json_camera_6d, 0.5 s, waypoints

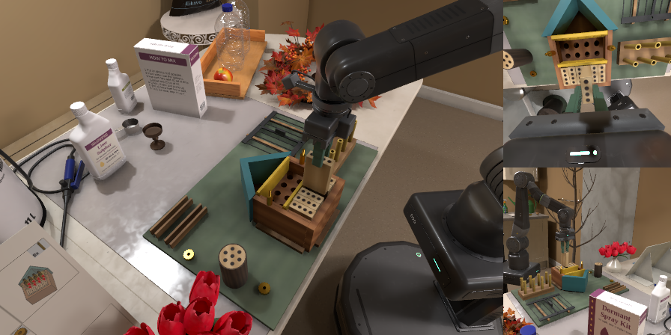R 143 -23 632, 3 69 73, 56 -61 56, 20. Camera 671, -2 -69 -73
{"arm": {"position": [0.143, -0.023, 0.632], "rotation": [-0.825, -0.395, 0.405, 0.565, -0.609, 0.557], "gripper": 0.020}}

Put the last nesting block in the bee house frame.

{"arm": {"position": [0.145, -0.001, 0.653], "rotation": [-0.820, -0.400, 0.410, 0.572, -0.605, 0.553], "gripper": 0.000}}
